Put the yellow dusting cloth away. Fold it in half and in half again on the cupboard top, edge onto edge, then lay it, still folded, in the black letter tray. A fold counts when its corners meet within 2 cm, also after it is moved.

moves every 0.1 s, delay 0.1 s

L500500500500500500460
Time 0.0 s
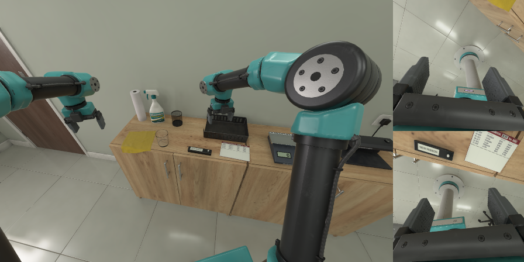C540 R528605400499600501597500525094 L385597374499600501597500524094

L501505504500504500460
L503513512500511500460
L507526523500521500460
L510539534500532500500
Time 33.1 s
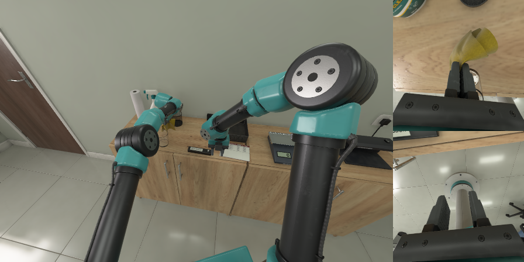C540 R526640377500600500599500490036 L448645448488596527585524454003

hold
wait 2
L509502499500492502500
L518504497500485504500
L526508494499482504500
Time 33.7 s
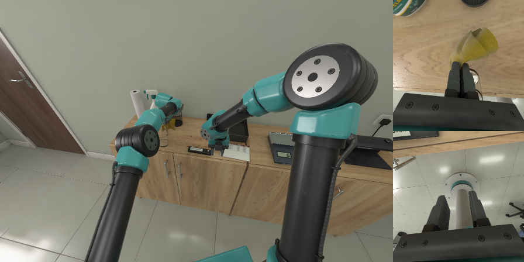C540 R526640377500600500599500490036 L450645448486595526587524458003

L528511491497481503500
L529515487495483502500
L527516483494486500500
L523514480493492497500
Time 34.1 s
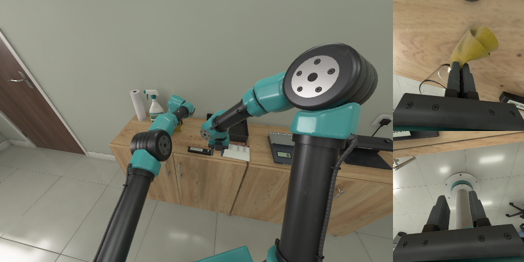C540 R525640377500600500599500490036 L462650444475595517594528481003

L522513479493496495500
L520510482494498494500
L517509486495500494500
L509506492497500496500
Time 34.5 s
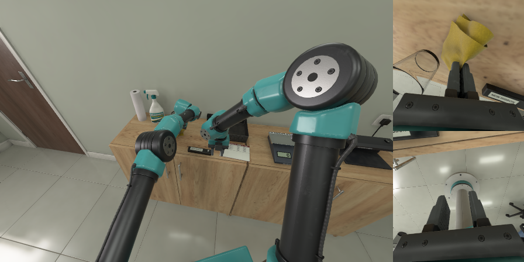C540 R525640377500600500599500490036 L472655436480598506597520487003

hold
L500500500500500499500
hold
L500500499
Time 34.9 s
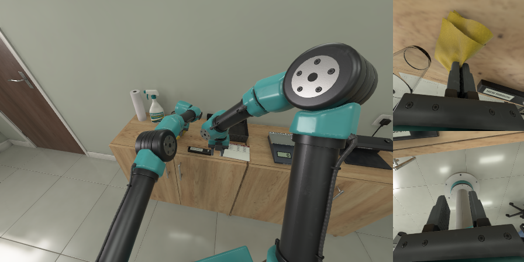C540 R525640377500600500599500490036 L474657434484599504598516486003

L500501492500500499500
L501501484500500497500
L502502480500499496500
L502504480500499496500
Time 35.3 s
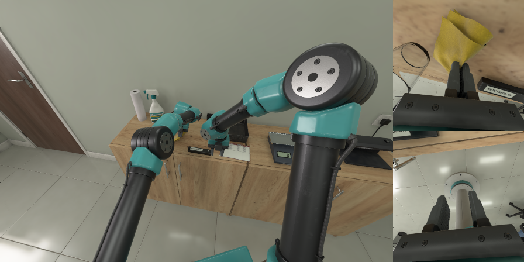C540 R526640377500600500599500490036 L474657431485599504598515486003

L503505483499500496500
L503505487499500497500
L502503493
L501501498
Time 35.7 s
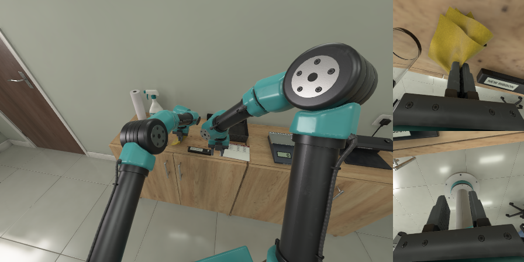C540 R525640377500600500599500490036 L475659423491600503599509486003

hold
hold
hold
L508506501500500498500
L516511502499500496500
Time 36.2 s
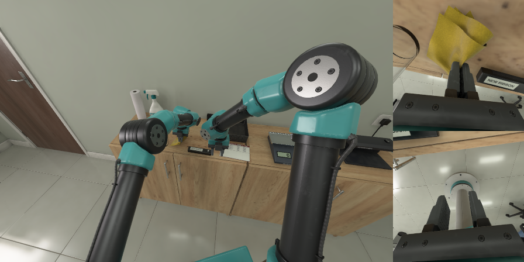C540 R525640377500600500599500490036 L476659422492600503599509487003

L520514502499500494500
L519514503500500494500
L517514503500500496500
L515513503
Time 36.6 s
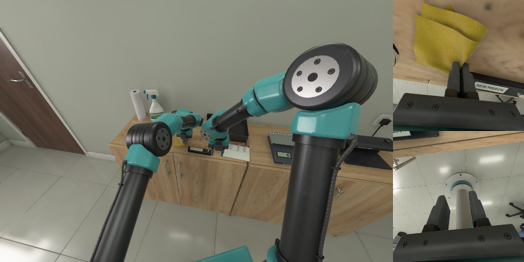C540 R526640377500600500599500490036 L482664423498600502599502487003

L513512502
L510509502
L505505501
hold
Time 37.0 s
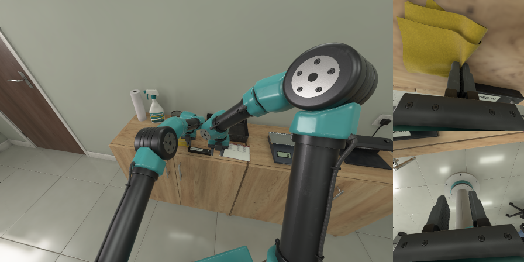C540 R526640377500600500599500490036 L488670424500600502599500486003

hold
hold
L501497502499503499500
L501494504499507499500
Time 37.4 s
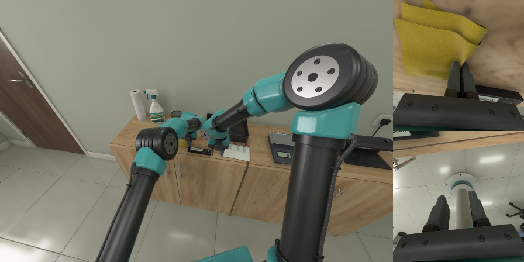C540 R525640377500600500599500490036 L489670425500600502599500486003

L502495506500510500500
L502498507500512500500
L503501507500513500500
L502502505500512500500
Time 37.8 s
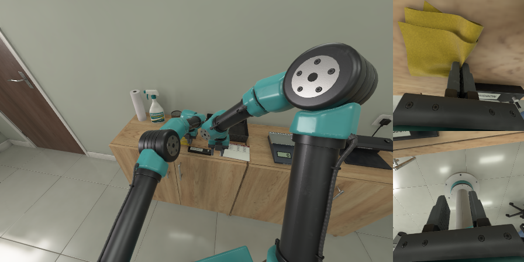C540 R525640377500600500599500490036 L490668427501600501596499473003

L502504503500508500500
L502505502500504500500
hold
L501501500
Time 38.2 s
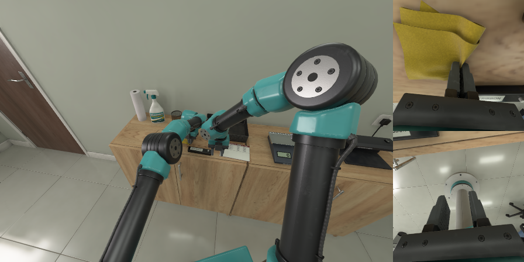C540 R525640377500600500599500490036 L491670428501600501592499461003

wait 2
L496490501500499501500
L491479502499498501500
L485471503498496501500
L480470503498494501500
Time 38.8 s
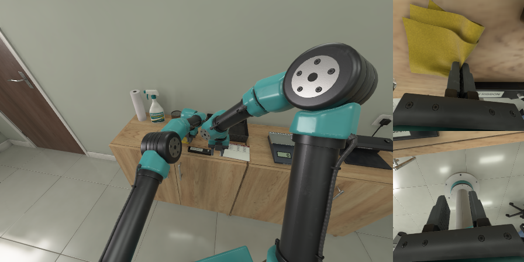C540 R526640377500600500599500490036 L489666429500600501593500462003

L475471504498493501500
L472474506498493500500
L472481506499494500500
L473486506500496500500
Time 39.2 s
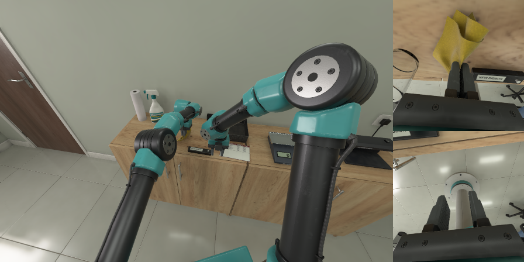C540 R526640377500600500599500490036 L480655430499600498596500471003

L477491505500498500500
L484495504500499500500
L492498501
hold
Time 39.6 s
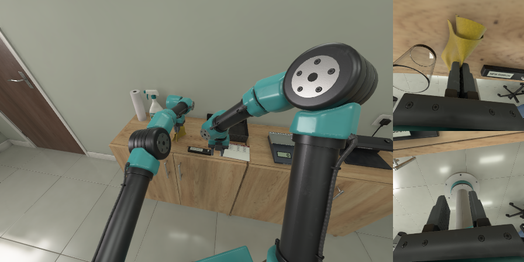C540 R526640377500600500599500490036 L469649433499600498597500476003

hold
hold
hold
hold
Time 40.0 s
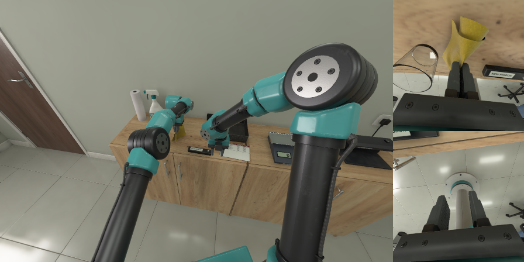C540 R526640377500600500599500490036 L469649433499600498597500476003

hold
hold
hold
hold
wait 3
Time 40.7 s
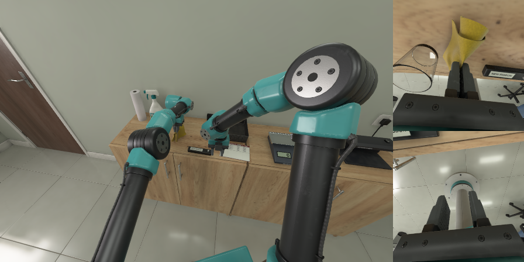C540 R526640377500600500599500490036 L469649433499600498597500476003

L508495498500499499500
L518490496500499498500
L527487493499499497500
L532490491498499496500
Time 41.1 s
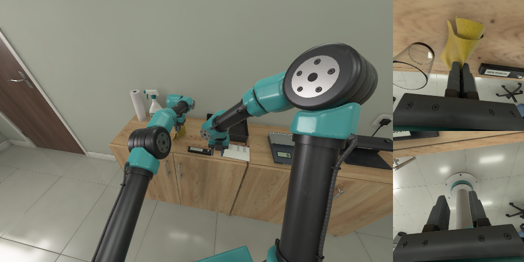C540 R525640377500600500599500490036 L471647432500600498597499477003

L535493491499499494500
L535498491499499493500
L536500491498499491500
L535500491498499490500
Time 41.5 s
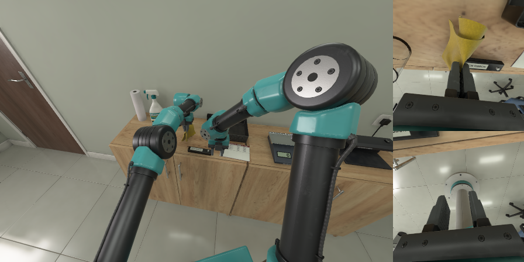C540 R525640377500600500599500490036 L487644428509600496597491478003

L531500492498499491500
L527500493498499492500
L520503495499499493500
L515503496499499493500
